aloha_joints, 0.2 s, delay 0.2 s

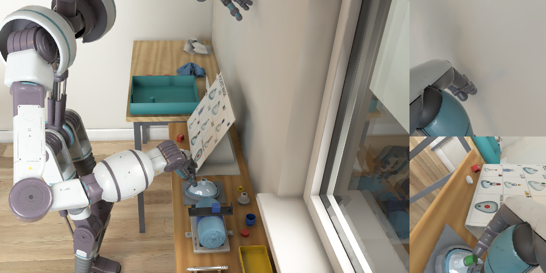R joints 25 48 -39 116 73 -52 -72, 519 -115 69, 43 16 -89, -19 98 8, 2, tips 21 42 153, 24 74 155, 9 55 85. L joints -25 147 53 129 -111 95 6, 624 168 637, 82 -6 -57, -11 -99 -4, 119, tips 21 13 152, 30 -130 154, 6 -130 154. Torso joints 559. Camera 773 -1442 1131, -14 83 -54, 98 19 4
[-0.431, 2.563, 0.920, 2.251, -1.944, 1.657, 0.099, 1.00, 0.021, 0.013, 0.152, 0.030, -0.130, 0.154, 0.006, -0.130, 0.154, 0.443, 0.845, -0.681, 2.030, 1.278, -0.904, -1.259, 0.02, 0.021, 0.042, 0.153, 0.024, 0.074, 0.155, 0.009, 0.055, 0.085, 0.559]

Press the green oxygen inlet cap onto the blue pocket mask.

[-0.431, 2.563, 0.920, 2.251, -1.944, 1.657, 0.099, 1.00, 0.021, 0.013, 0.152, 0.030, -0.130, 0.154, 0.006, -0.130, 0.154, 0.438, 0.844, -0.684, 2.024, 1.276, -0.897, -1.266, 0.00, 0.020, 0.044, 0.152, 0.024, 0.071, 0.154, 0.009, 0.054, 0.085, 0.559]
